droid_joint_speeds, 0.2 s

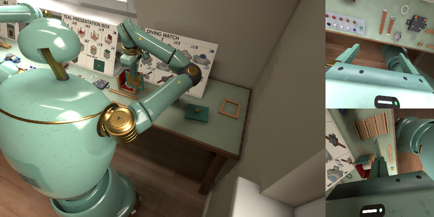R joints 121 30 -68 116 -124 142 126, 440 -105 205, -1 -1 -100, -100 -2 1, 4. L joints 36 131 2 130 161 -95 60, 377 348 209, 0 0 -100, 0 -100 0, 110. Torso joints 123. Base. Camera -121 -505 749, 60 26 -76, 42 -91 2

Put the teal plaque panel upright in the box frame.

[0.19, -0.75, -0.25, -0.94, -0.12, -0.14, -0.12, 1.00, 0.00, 0.00, 0.00, 0.00, 0.00, 0.00, 0.00, 0.00, 0.000, 0.000, 0.000, 0.00]
